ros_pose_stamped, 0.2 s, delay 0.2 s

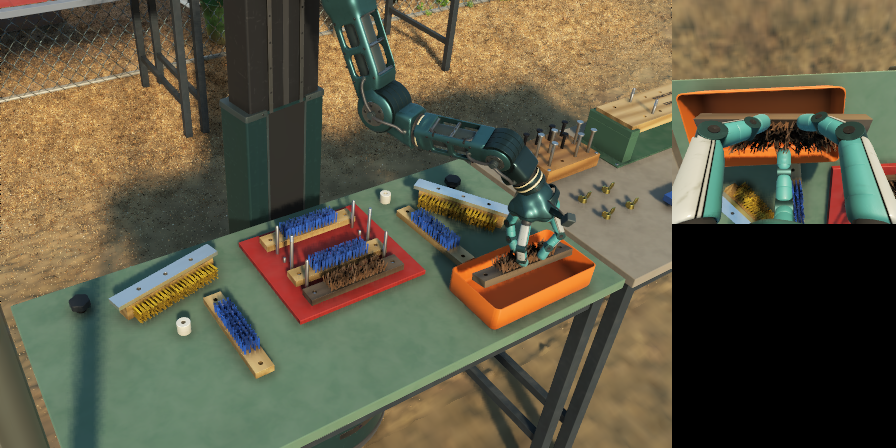R 559 132 132, 16 -5 -99, -67 -74 -7, 44, tips 0 -27 151, 23 13 151, -31 18 153. Base. Camera 1107 -924 1044, -58 54 -61, 66 75 4
pose: {position: {x: 0.5591, y: 0.1320, z: 0.1316}, orientation: {x: -0.930, y: 0.358, z: -0.083, w: 0.007}}
gripper: {position: 0.0436}
thumb: {thumb_x: 0.0000, thumb_y: -0.0274, thumb_z: 0.1509}
index: {index_x: 0.0231, index_y: 0.0133, index_z: 0.1513}
middle: {middle_x: -0.0314, middle_y: 0.0181, middle_z: 0.1531}
base: {forward: 0.0000, left: 0.0000, turn_left: 0.000}

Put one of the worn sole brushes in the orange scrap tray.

pose: {position: {x: 0.5827, y: 0.1649, z: 0.1203}, orientation: {x: -0.937, y: 0.337, z: -0.094, w: 0.014}}
gripper: {position: 0.0289}
thumb: {thumb_x: 0.0000, thumb_y: -0.0237, thumb_z: 0.1501}
index: {index_x: 0.0162, index_y: 0.0090, index_z: 0.1486}
middle: {middle_x: -0.0167, middle_y: 0.0100, middle_z: 0.1480}
base: {forward: -0.0002, left: 0.0000, turn_left: 0.000}
